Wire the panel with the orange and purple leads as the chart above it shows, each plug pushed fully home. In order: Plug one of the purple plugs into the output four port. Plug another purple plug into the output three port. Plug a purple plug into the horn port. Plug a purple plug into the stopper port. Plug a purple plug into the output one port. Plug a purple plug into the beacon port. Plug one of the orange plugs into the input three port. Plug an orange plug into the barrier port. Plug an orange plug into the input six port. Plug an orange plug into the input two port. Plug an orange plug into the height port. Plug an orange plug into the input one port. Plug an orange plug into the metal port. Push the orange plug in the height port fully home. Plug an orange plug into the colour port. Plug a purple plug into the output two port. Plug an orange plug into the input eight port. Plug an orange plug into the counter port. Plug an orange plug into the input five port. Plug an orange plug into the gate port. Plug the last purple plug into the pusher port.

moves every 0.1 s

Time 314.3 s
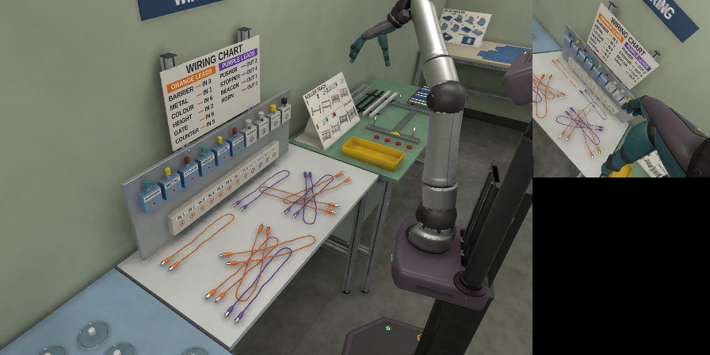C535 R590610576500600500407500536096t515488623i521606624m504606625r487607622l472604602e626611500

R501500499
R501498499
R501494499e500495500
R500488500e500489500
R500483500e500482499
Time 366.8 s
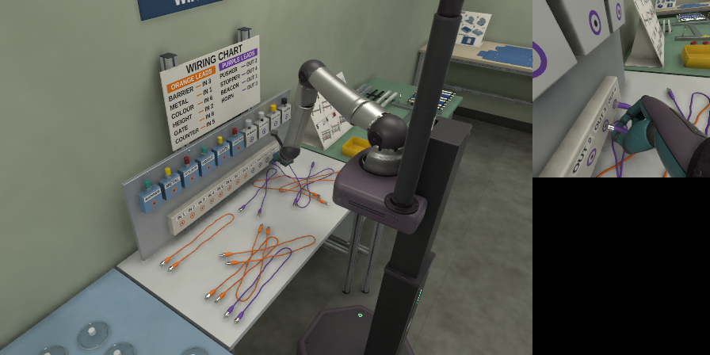C535 R509745628440575528556514581000t518538624i516557626m507545563r490543555l478542551e543620572

Ri504477490
hold
hold
Rt503524489i503476489
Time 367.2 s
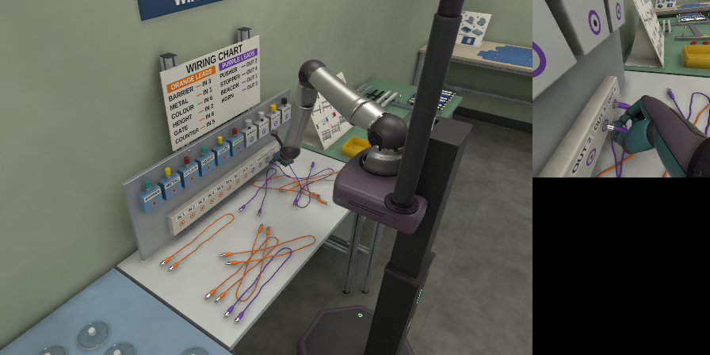C535 R510745628440575528556514581000t520538624i518558626m507545563r490543555l478542551e543620572

hold
hold
hold
hold
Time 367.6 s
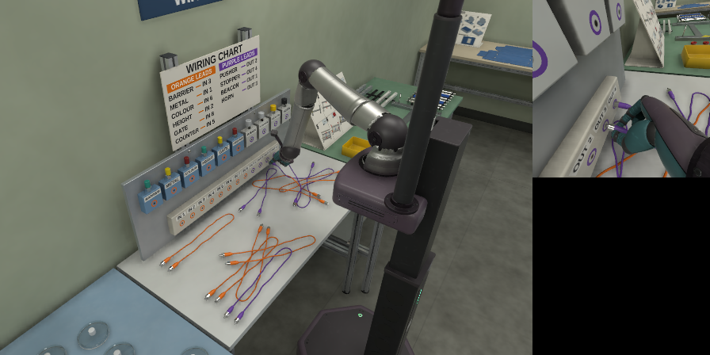C535 R509745628440575528556514581000t519538623i516558626m507545563r490543555l478542551e543620572

hold
hold
R511500494
R521500486
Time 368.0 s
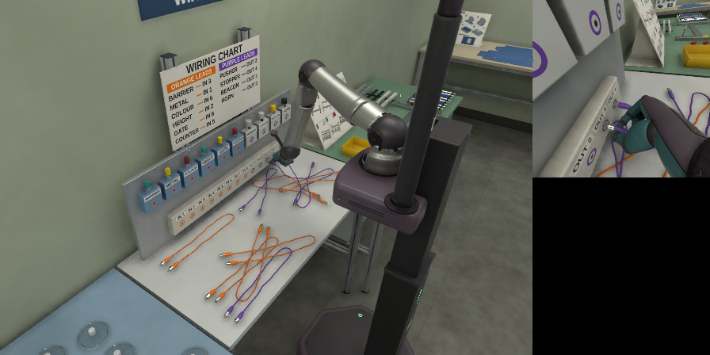C535 R510745628440575528556514582000t520538623i516558626m507545563r490543555l478542551e543620572

R535502478500500499500
R542502474t497518492i504479491
R549502472501499497500t493514495i503481493e513498507
R553502473502500495500t490510497i503483494
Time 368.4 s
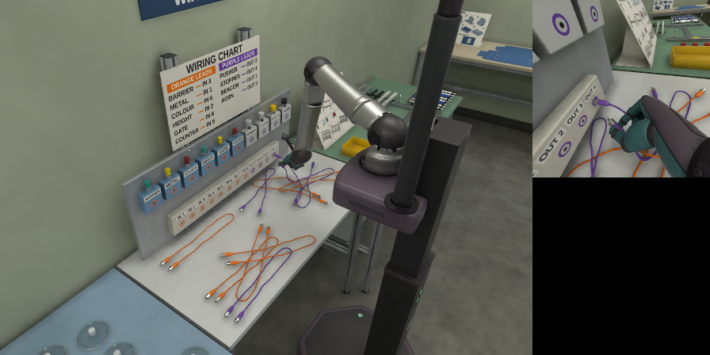C535 R523746620441576529556513582000t526541622i516558626m507545563r490543555l478542551e548618575

R556504474504500492500t490507498i503485495
R556507477504500491500t491508497i503486495
R553512481504500491500t493510496i502487495
R546516485503499492500
